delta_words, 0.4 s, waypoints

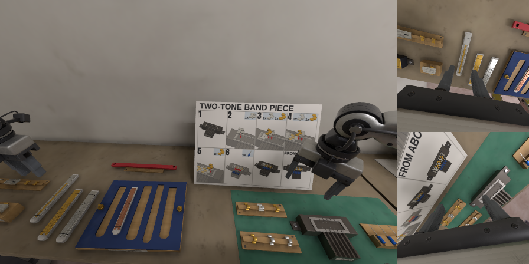R 308 357 241, 0 100 1, 73 1 -68, 85. L -485 339 269, 0 100 0, 100 0 -7, 38. Base. Camera 473, 0 59 81, 100 0 0

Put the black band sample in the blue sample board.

R right 145 down 6 away 10 cw 19 L right 0 B500500500
